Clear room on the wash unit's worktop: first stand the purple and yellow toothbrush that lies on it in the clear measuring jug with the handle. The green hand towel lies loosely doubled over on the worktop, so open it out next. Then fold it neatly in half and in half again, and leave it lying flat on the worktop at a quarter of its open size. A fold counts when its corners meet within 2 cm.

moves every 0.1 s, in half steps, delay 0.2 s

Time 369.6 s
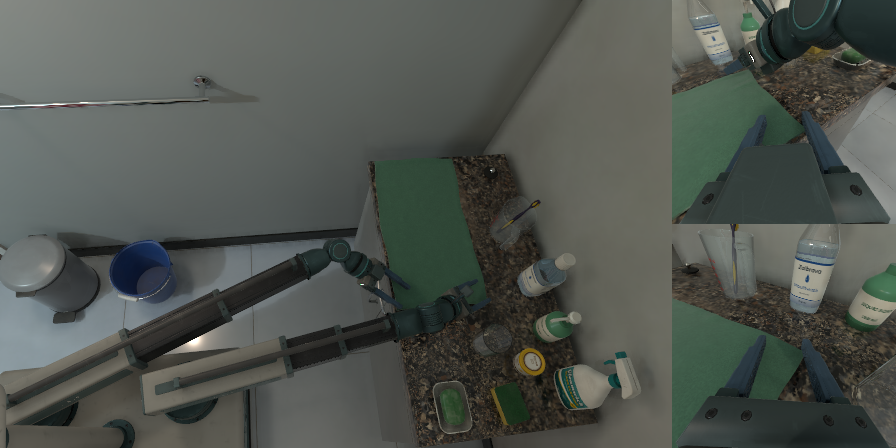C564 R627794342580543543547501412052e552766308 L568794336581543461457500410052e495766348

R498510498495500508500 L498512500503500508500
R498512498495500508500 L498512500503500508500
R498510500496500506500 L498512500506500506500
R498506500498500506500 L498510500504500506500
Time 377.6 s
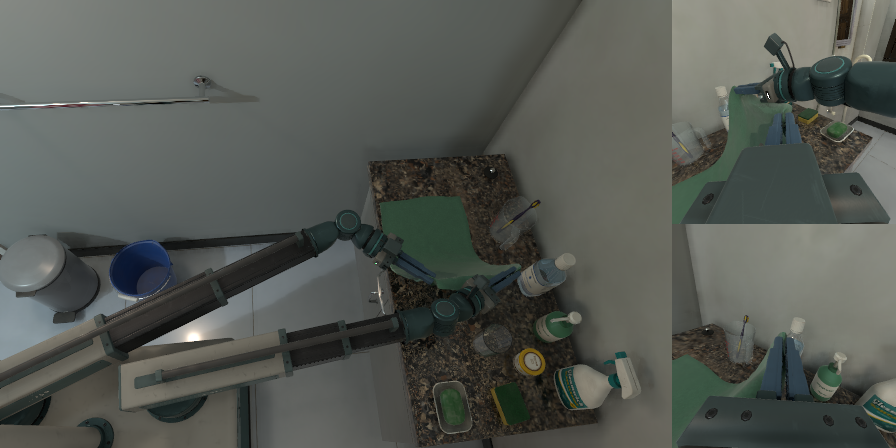C564 R628742338585512551552488415004e550734301 L574742332586511449449500414004e498734351

R503462490503498484500 L503464488493504487500
R502466494503498486500 L501468490493502489500
R500468494503498488500 L501470490493502491500
R498472494503500490500 L501474492495504492500
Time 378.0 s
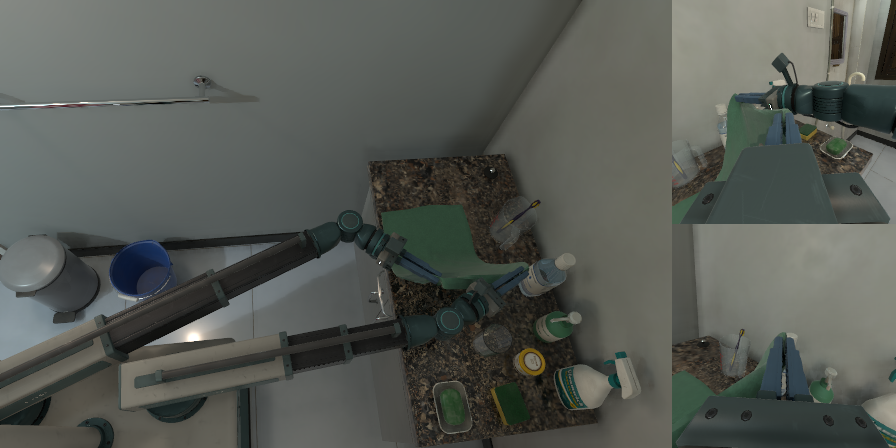C564 R629735336585500553552485416004e551734298 L576735330585499447447500415004e500734351

R500480496
R500490498500500498500 L498492498
hold
hold
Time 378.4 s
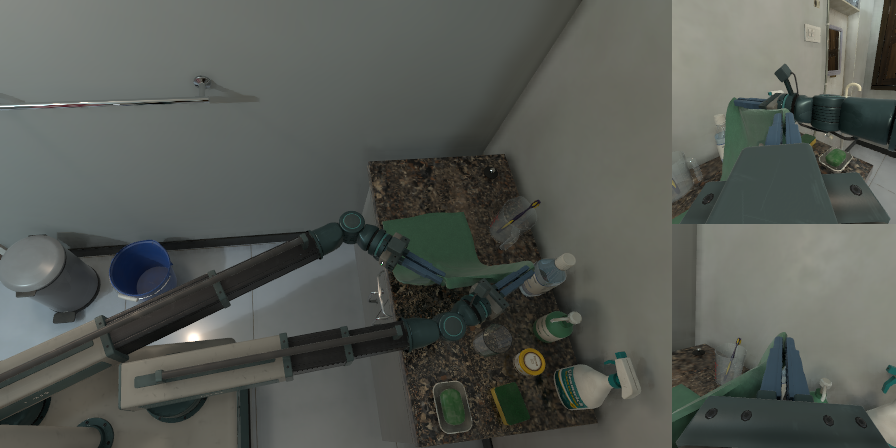C564 R630730335585493553551483416004e552734297 L576730328584493446446500416004e501734350

hold
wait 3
R500480498502500494500 L502484498498500496500
R504468496505500488500 L504474496495500492500
R508462495507500486500 L506470496493500489500
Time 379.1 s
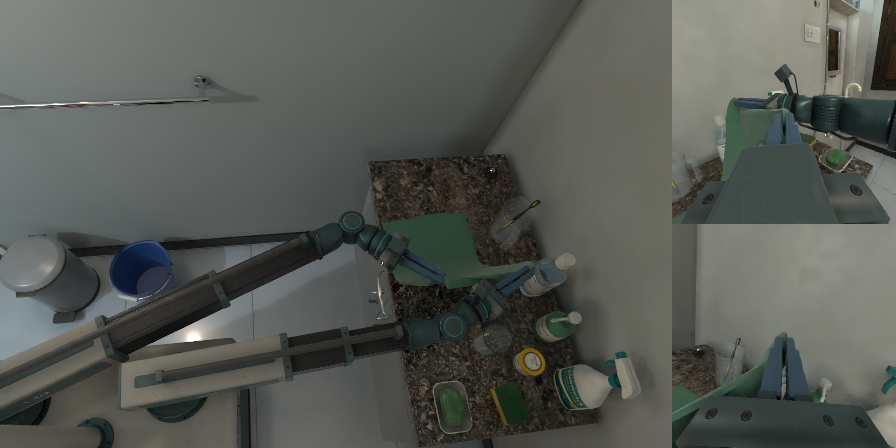C564 R630730335584493553552483416004e552734297 L576730328584493446446500416004e501734350

R508458495509500487500 L506468498493498489500
R508460495509500487500 L506468496495498490500
R508462495507500486500 L506470496495500490500
R506468496505500488500 L504474498495500492500
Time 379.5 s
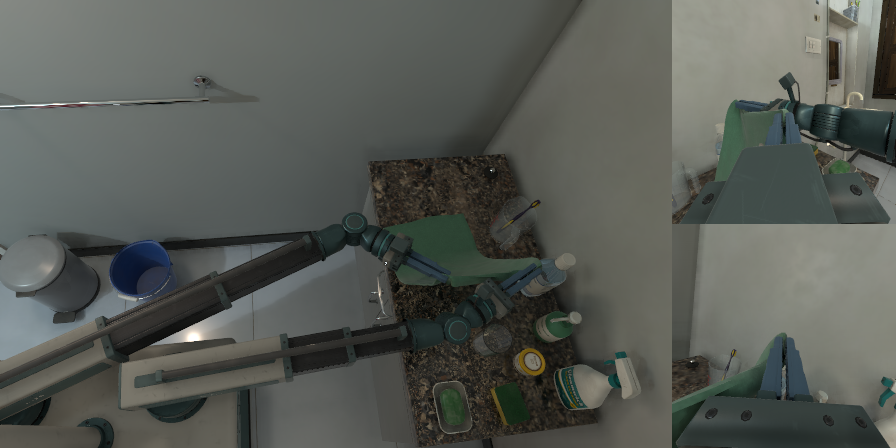C564 R632724334583483553550483415004e554734297 L578725328584485447447500415004e503734349

R504476498505500492500 L502480498496500494500
R500484498
hold
R498498500498500502500 L496498500
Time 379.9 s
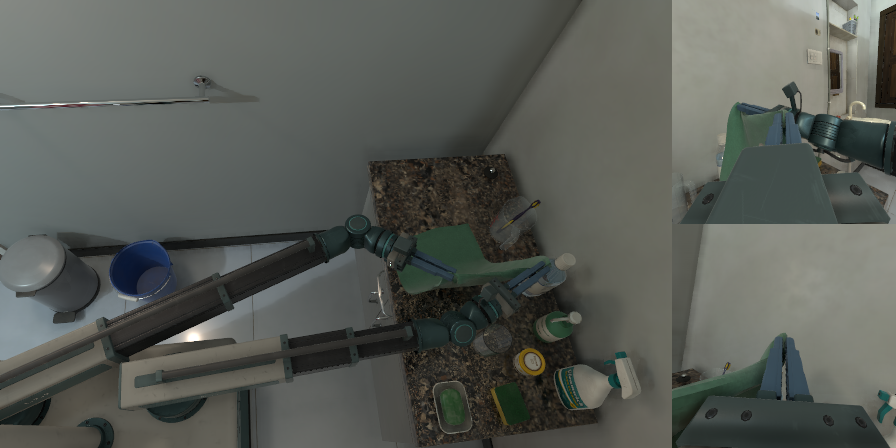C564 R633719334582474552549484414004e557734297 L580721327583478449447500415004e505734348

R498504502498500504500 L496502500502500502500
R498510502496498506500 L496508500504502504500
R496514504493498508500 L494512500504502506500
R496520502493498510500 L494518500505502508500
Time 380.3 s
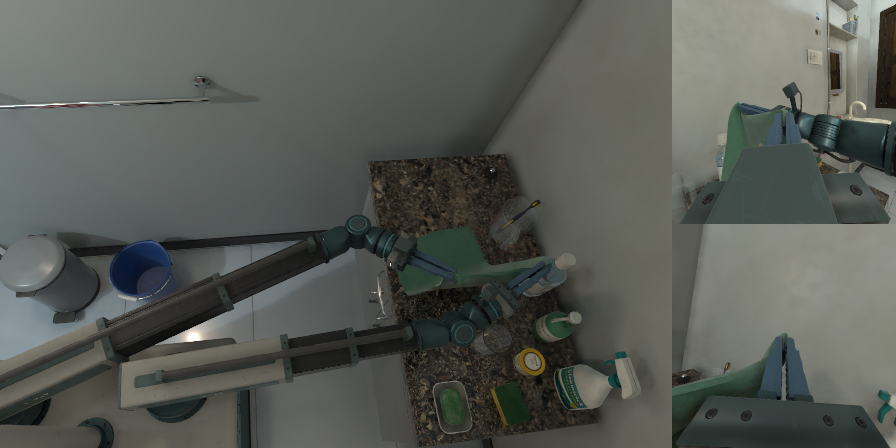C564 R633719334582476552549484415004e557734297 L580722327583479449447500415004e505734348

R494524502491498511500 L494520500507502511500
R494526502491498511500 L494522502507502511500
R494528502491498513500 L494522502507502511500
R494528502491498513500 L494522500507502511500
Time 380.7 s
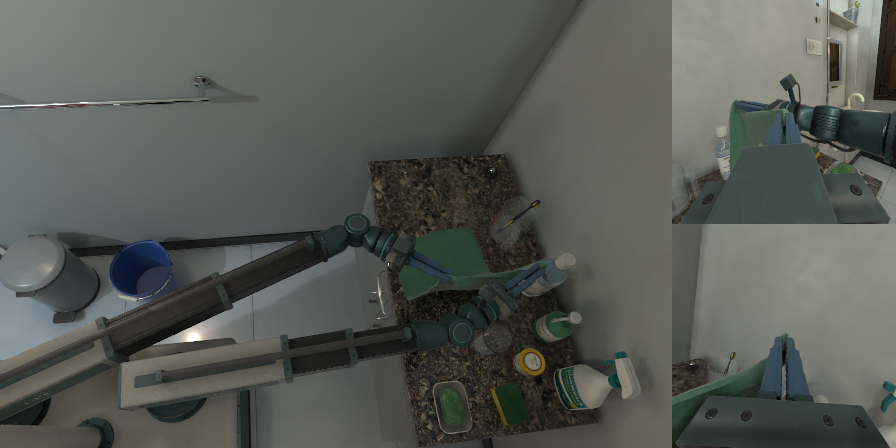C564 R633725334582484554552483416004e556734296 L579726327584486447447500416004e504734349

R496526502491498511500 L494520500505502510500
R496514502 L496510500504500506500
R498502500498500502500
R498496500
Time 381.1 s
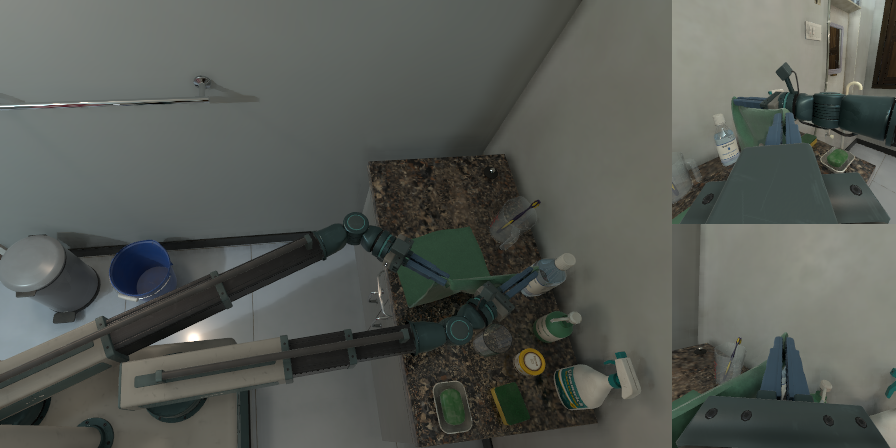C564 R632732335583495556555483418004e555734295 L578732328584495446446500416004e503734350

L498496498
hold
hold
hold
hold
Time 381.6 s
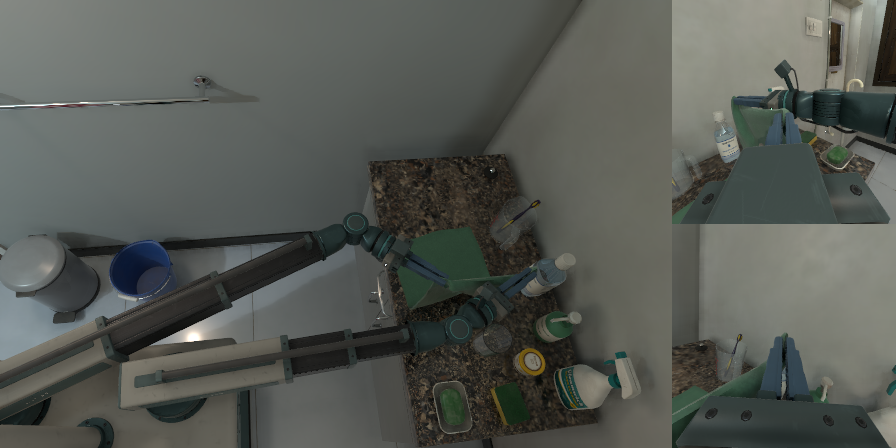C564 R632732335583496556555483418004e555734295 L579732327584496446446500416004e503734349

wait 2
R496500500 L498500500
R496512500e502516500 L498512500e502516502
R498528500e504530500 L496528500e502530502
R500542500e504542500 L496542500e502542502
R498550500e504544500 L498550500e504544500
R498552500e502544500 L498554498e504544500
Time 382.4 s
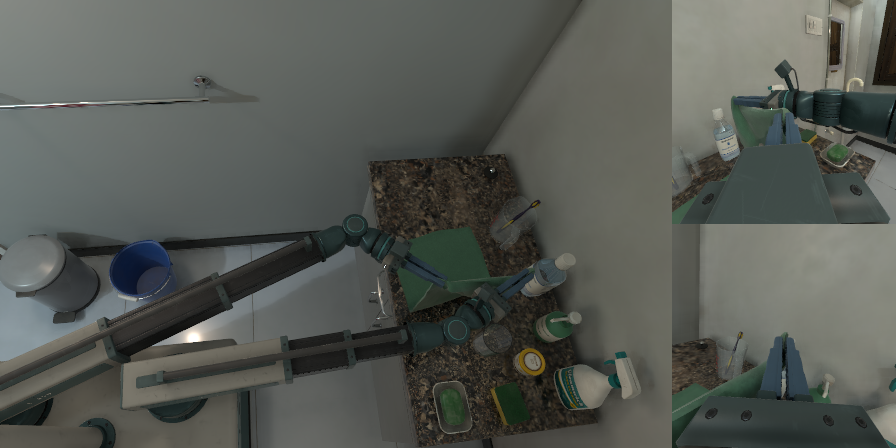C564 R632736335583497556555483418004e555738295 L578736327584496446446500416004e503738350

R498548500e504544500 L498548498e504544500
R498540500e504542500 L498540500e504542500
R498528500e504542500 L498530500e504542502
R498512500
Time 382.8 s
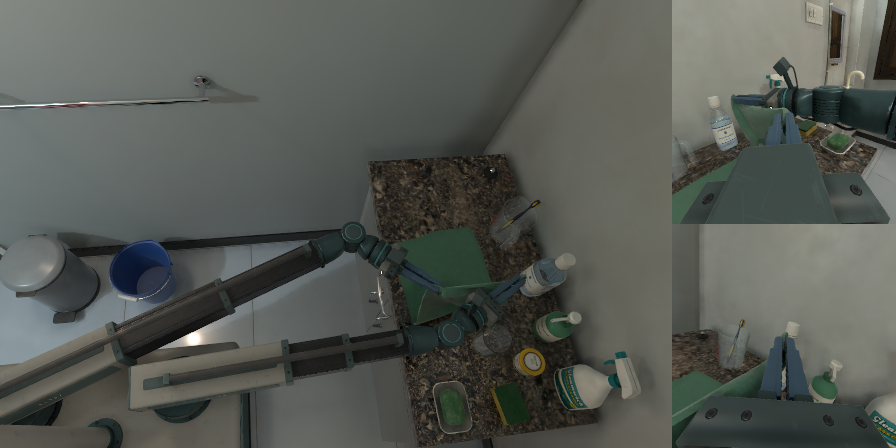C564 R632748335583498556555483418004e555748295 L578747327584498446446500416004e503748349

hold
hold
hold
hold
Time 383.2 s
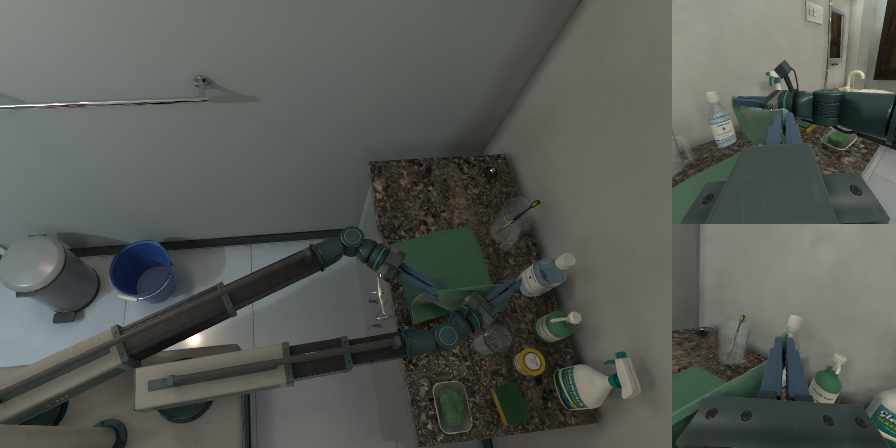C564 R632752335583497556555483418004e555754295 L579752328584496446446500416004e503754350

hold
hold
hold
hold
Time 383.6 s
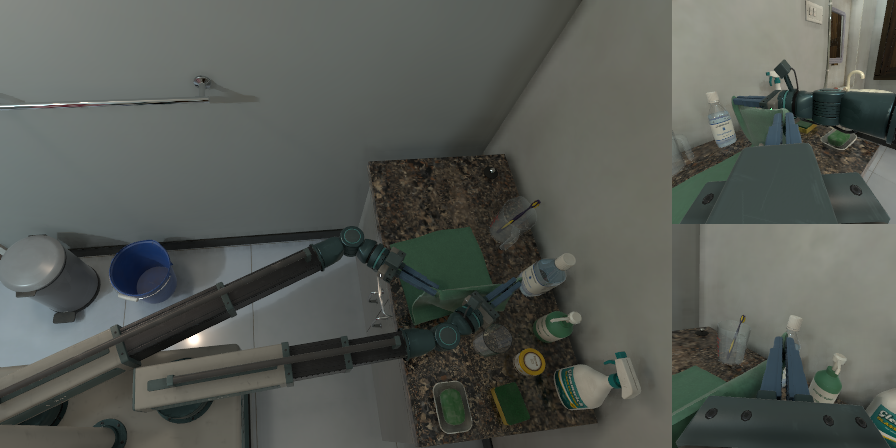C564 R632752335583497556555483418004e555753295 L578752328584496446446500416004e503753350

hold
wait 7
R495498510496500500500 L497500508498498502500
R493502520494500500500 L497504516498496506500
R494506524492500499500 L494506522495494508500
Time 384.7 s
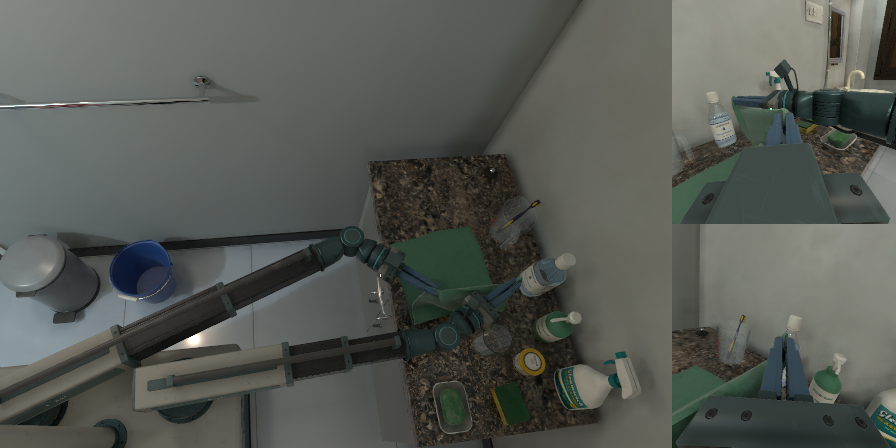C564 R632752335583497556555483418004e555753295 L579752328584496446446500416004e503753350

R494508526490502501500 L494508522495492510500
R492510529490502501500 L494510524495490510500
R492510531488502501500 L494512526495490512500
R492514533486502501500 L494516528493488514500
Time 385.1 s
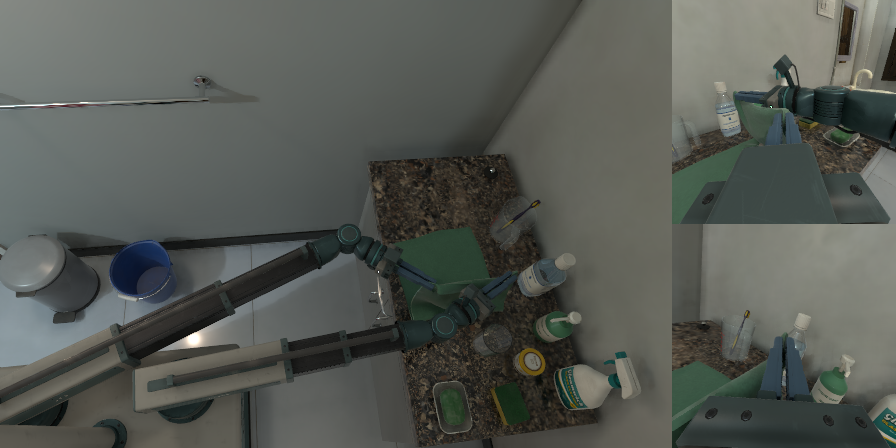C564 R631754341583501555554478419004e554753300 L578754332587500451451494413004e501753351

R491516535486502503500 L494518530493488516500
R491518535486502503500 L494520532493486516500
R491520535484502505500 L494520532493486516500
R491524535484502505500 L492522531491484517500
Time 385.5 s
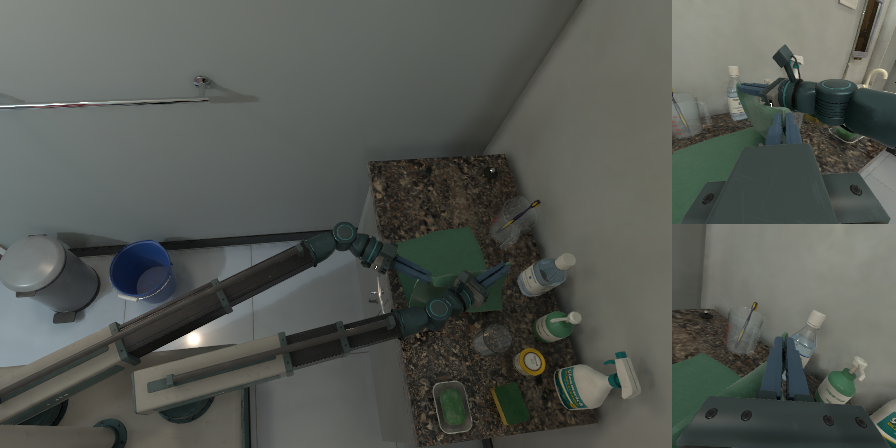C564 R629759348584507554553471421004e552753307 L577759339591507458460485410004e498753352

R491524535482502505500 L494524532491484517500
R492526533481500507500 L494528530491484519500
R492528533481500507500 L494530528491482519500
R494530532479502509500 L494530528491482519500
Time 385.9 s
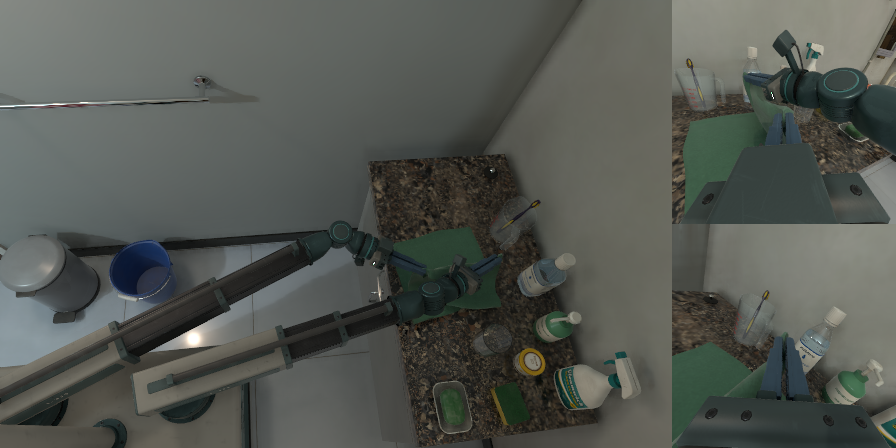C564 R628765357584517551553463424004e551753316 L576765346593517468473475407004e495753353

R494532532479502509500 L494530528491482519500
R494532530479500509500 L496534530490482521500
R494534528479500510500 L496536526488482521500
R494534526479500510500 L494536526488480521500
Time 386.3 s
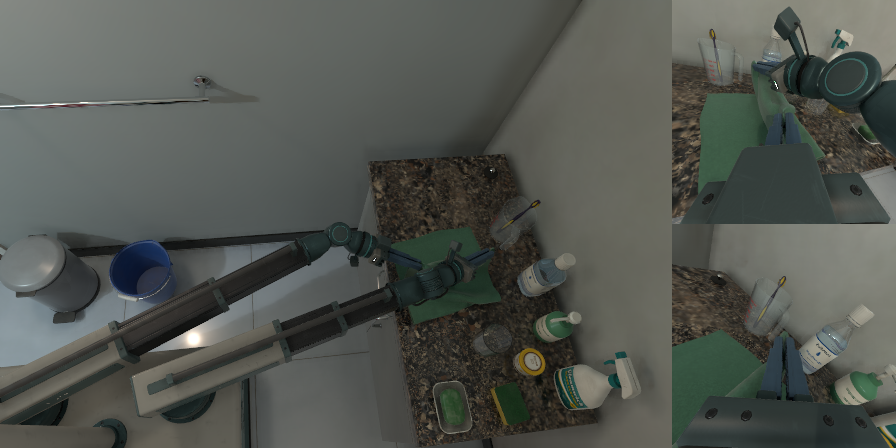C564 R627772364583529547555455429004e551753324 L575772353594528479490465407004e494753353

R494534524479500512500 L494536524488480521500
R492534521481500513500 L492536521490482521500
R493534520481500513500 L492536521490482521500
R493532520481500513500 L493534520490482521500
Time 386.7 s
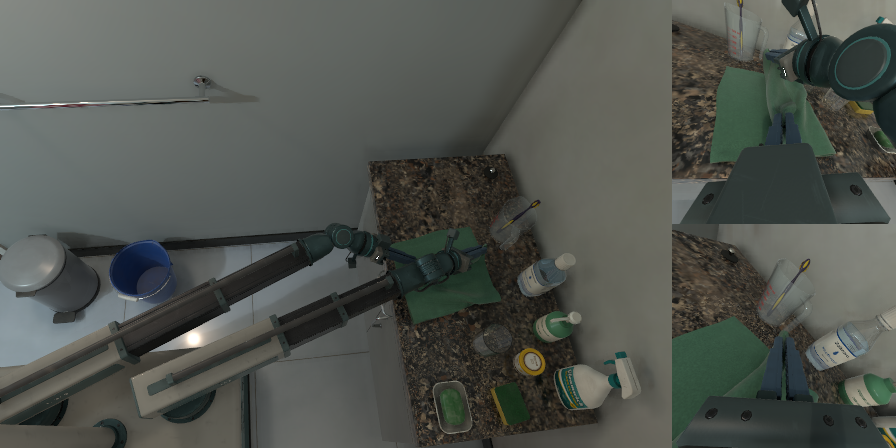C564 R626781370580543541559450437004e552753332 L574780358590542489509457410004e495753353

R493530518483498513500 L495532518491482519500
R495526516485498513500 L497528516491484517500
R495524516487498511500 L497526514491484517500
R493520514487498511500 L495522512493486516500
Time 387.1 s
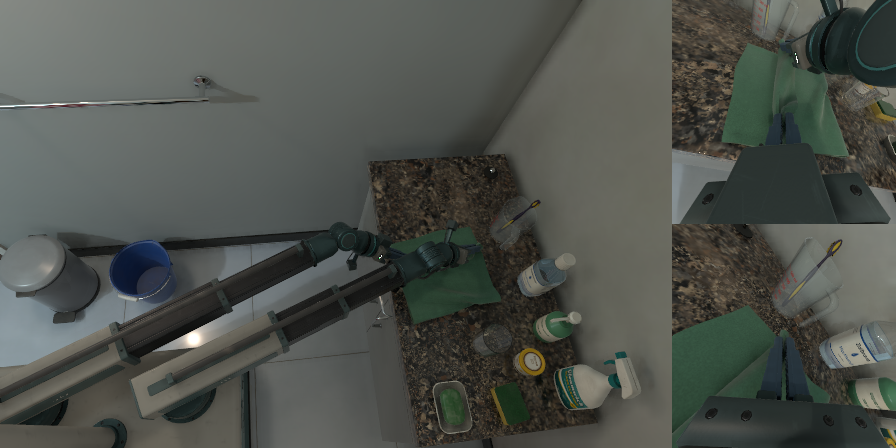C564 R625789374576555535564448443004e554753340 L573788363584555497527453416004e498753352

R493516510489498509500 L495518510493488514500
R496506504494500506500 L498508506
hold
L498496498500498500500
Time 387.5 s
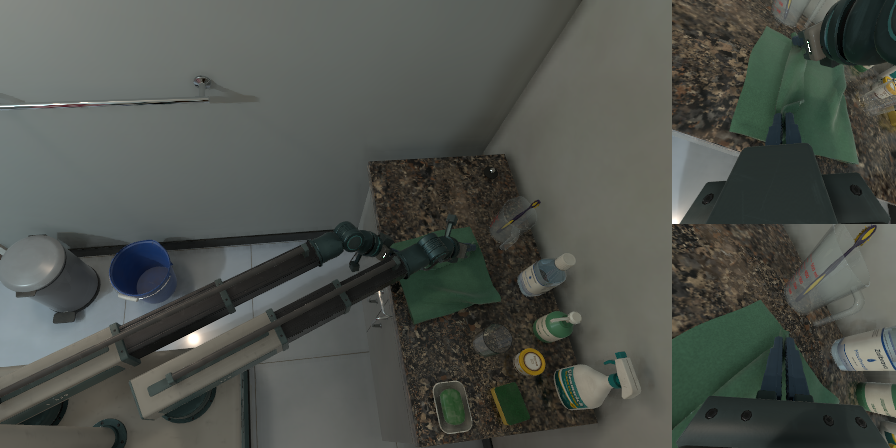C564 R624794377571563531568448448004e557753345 L573794365578563501540452422004e502753353

R498494500
hold
hold
hold
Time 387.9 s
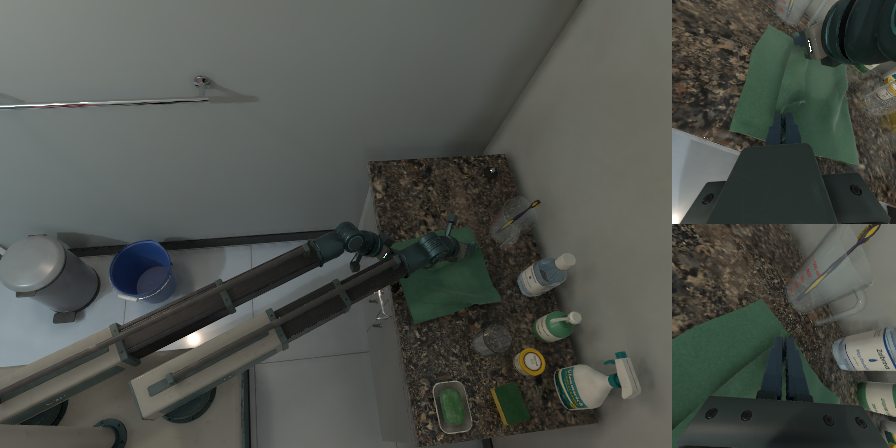C564 R624794377571564530568449448004e557753346 L573794365577563502541452422004e502753352

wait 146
R498498502502500502500 L498498500502502502500
R498502504502502506500 L498502500506504504500
R498502504502502506500 L498502500506504504500
R498502504502502504500 L498502498506504504500
R498500502502504504500 L498502498506504504500
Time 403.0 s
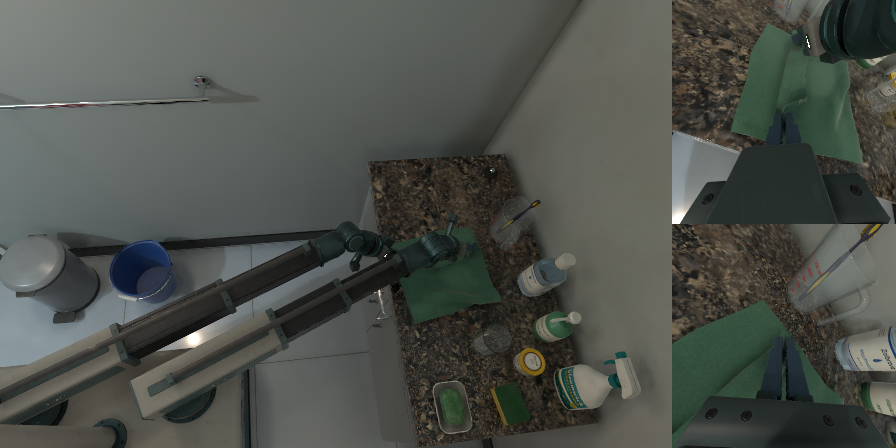C564 R624795378570565530569451447004e558753346 L573795366576565502540455420004e503753353

R498500502502504504500 L498500498506506504500
R498500502502502504500 L498500500508506503500
R498498504504502504500 L498498500508506503500
R498498502504504504500 L498498498506506500500
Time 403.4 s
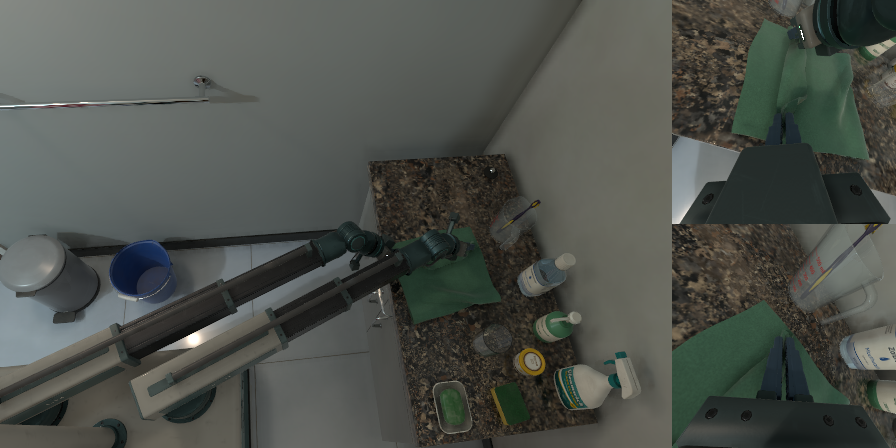C564 R624796379568567529569454445004e559753348 L573796365575566501538459417004e504753353

R498496502504504502514 L498496498506506500515
R500494500504504502505 L498496500508506501505
R500494500504504502515 L498496500508506501515
L500496500508506501500
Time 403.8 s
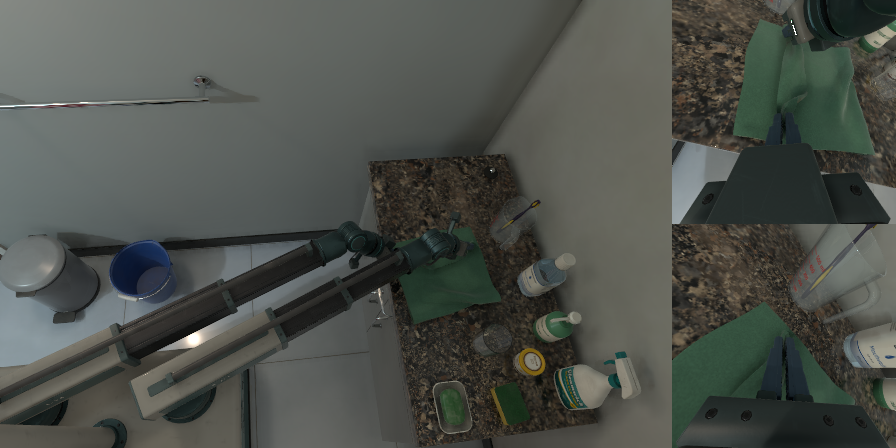C564 R624796379568568529568457441004e559753348 L573796365574567501534464413004e504753353

R498496500504502502525 L500496500508508501514
R498496500504504502500 L498494500508508499500
R498494500504504500516 L498494500508506499506
R498494500504504500500 L498494500508506501500
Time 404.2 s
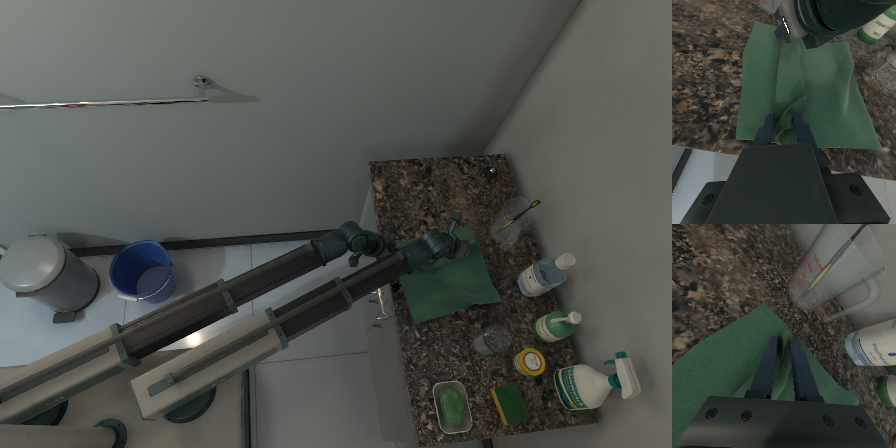C564 R624797379567568529568459439025e559753349 L573796366574567501529469409030e504753353

R498494500 L498496500508506501500
R498494502502502500500 L498496504508506501500
R498494506504502500500 L498494506506506498500
R497494508504504502500 L497494508506506498500
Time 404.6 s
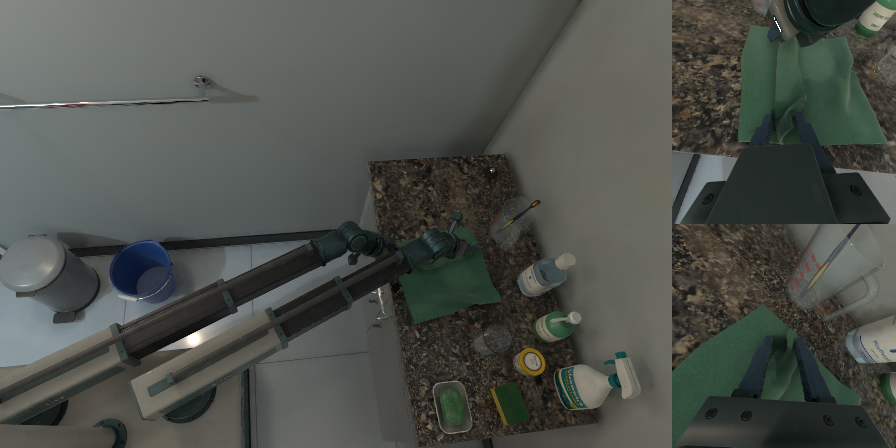C564 R624796380568568529566461436034e559753349 L573796366574567502525475406035e504753353

R495494512504504500505 L495494510508506501500
R493492514504502500500 L495494512508506501500
R495492514504502500500 L495494514506504498500
R495492516504504500497 L495494516506504498500
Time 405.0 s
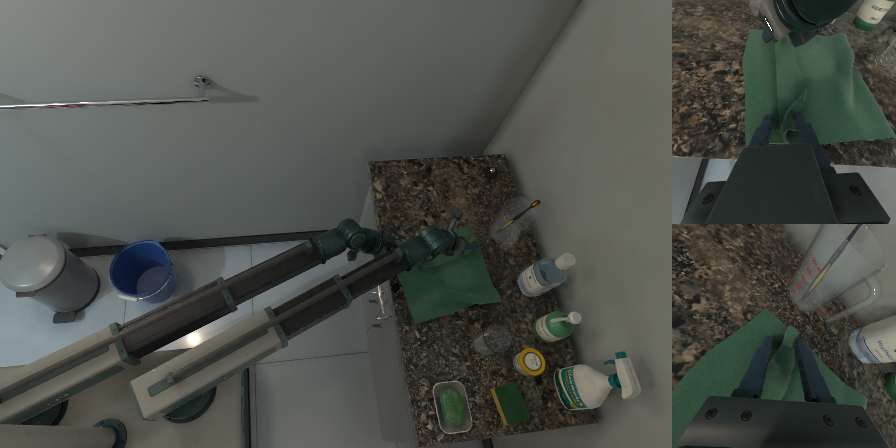C564 R623796382568568529565463433035e559753351 L572796368574567502520480404035e504753354

R495492516 L495494518508504499504
R495492516 L495494518508504499500
R495492516502500498500 L493494516506506498500
R493488514 L493492516504506498500
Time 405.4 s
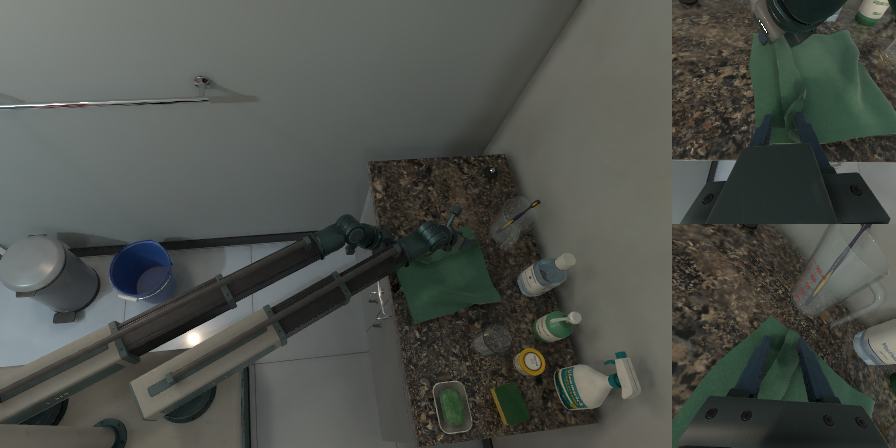C564 R622796386568567529564465431037e558753354 L572796372575566503517485403035e503753357

R493486512502500494500 L493488518504504494500
R493480512505500492500 L491482517507504490500
R491474513505500490500 L487476519507504488500
R489468513505498488500 L487470517505502486500
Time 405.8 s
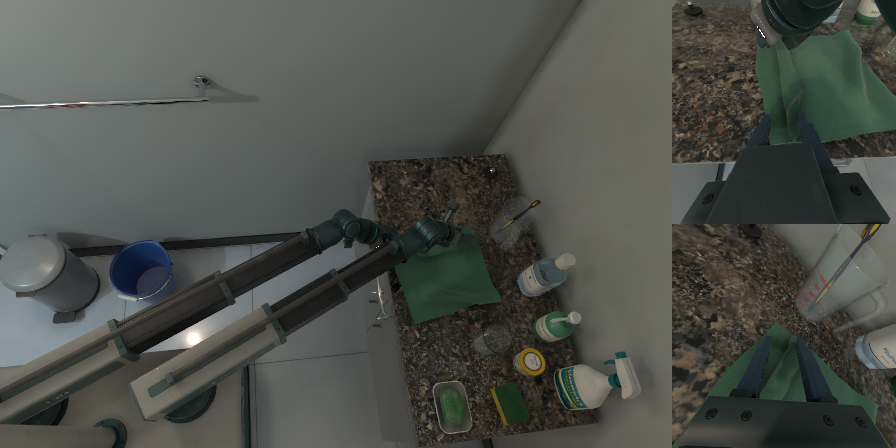C564 R621795389570564530563464431036e556754356 L571794376577564503513489401039e501754361

R487466511507498484500 L485466517505502484504
R487462511507498484500 L485464519505504482500
R487462511507498484500 L485464519503502482500
R491474507505500490500 L489474511
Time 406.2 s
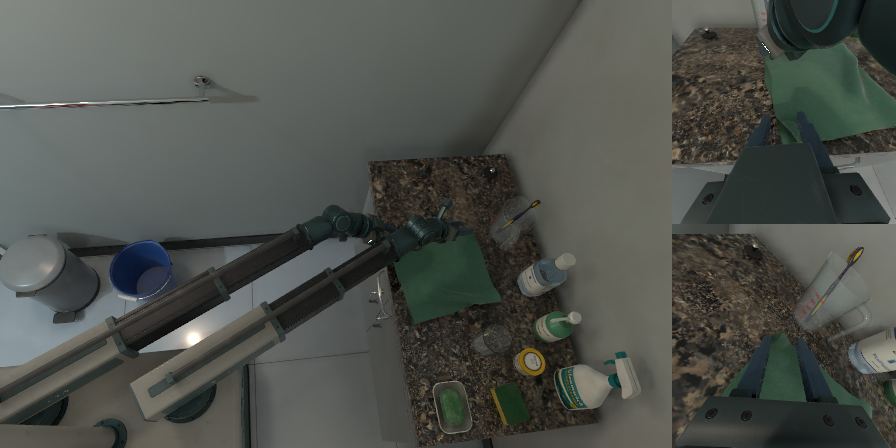C564 R619789392576556534560461430036e551754357 L568789380583555503510492401039e495754364

L496488502502500496500
R500492498
hold
hold
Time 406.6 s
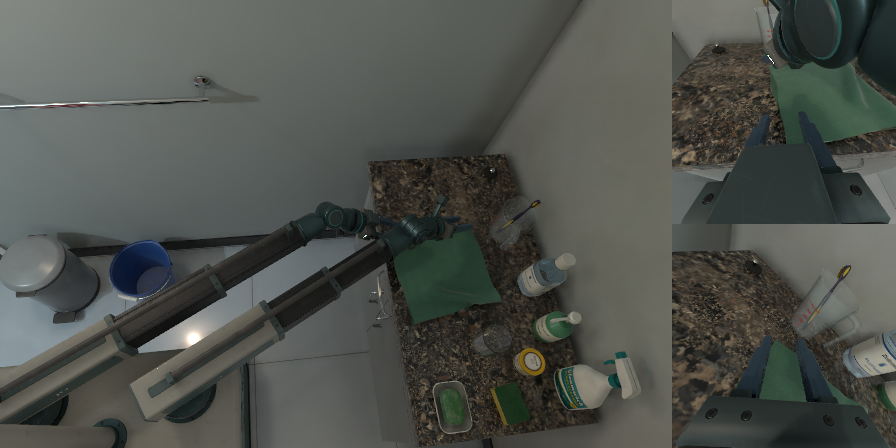C564 R618786393579550535558460429036e548754357 L566785383587550504508493401043e491754366

L498494498500500500503
R498494500500500500500
hold
L498496500
R498494498 L498496500500500500494
hold
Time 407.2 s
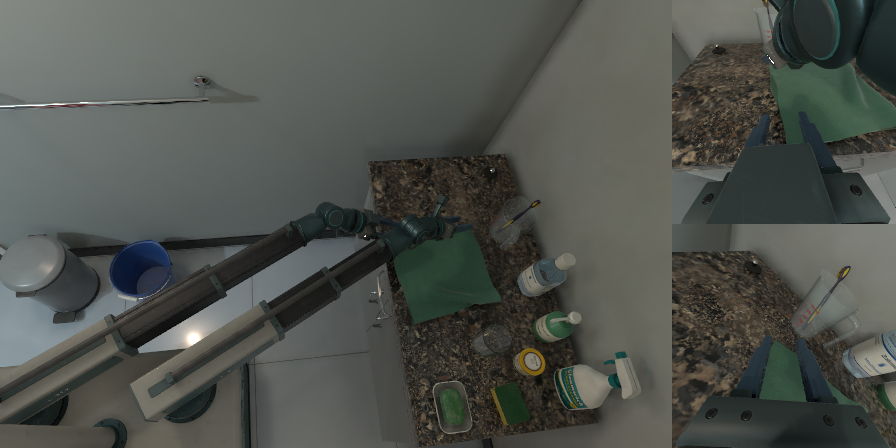C564 R618786394579550536558460429036e548754357 L566785383587550504508493401046e491754366

hold
R500494496 L498494498500500500504
hold
hold
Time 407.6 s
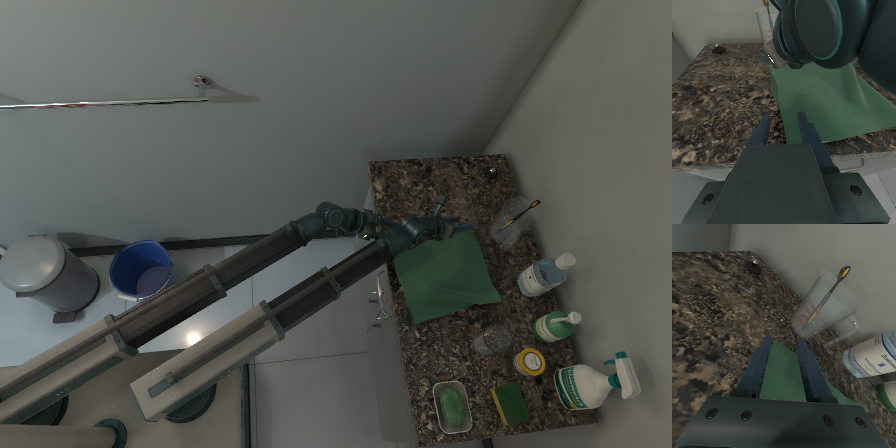C564 R618786393579550536558460429036e548754357 L566785383587550504508493401040e491754366

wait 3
R489494483504500502500 L500498496
R480494468506498502500 L504498494500498502500
R475494458508498505500 L505498492502496502500
R473496454510498507500 L505500492502496502500
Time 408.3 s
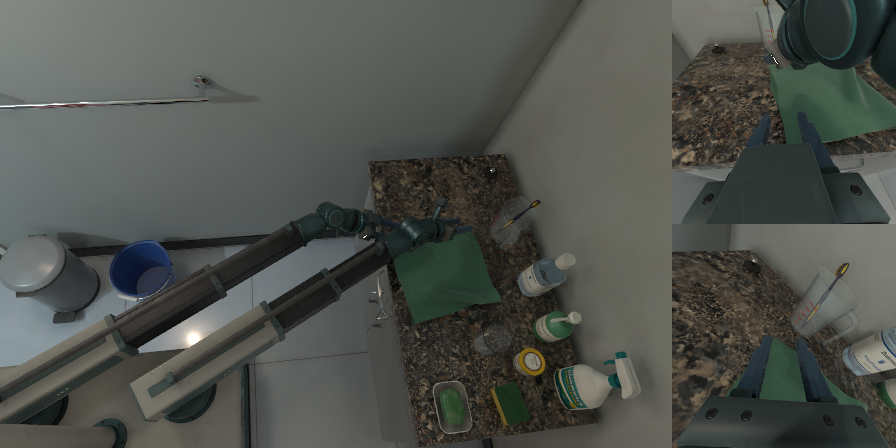C564 R617786391578550536558462428036e547754355 L567786383587550504509492401040e491754366

R470496450512498507500 L507500492502496504500
R468498445511498509500 L507502492502496504500
R464498441511498509500 L507500492502496504500
R463498435511498509500 L507500492502494502500
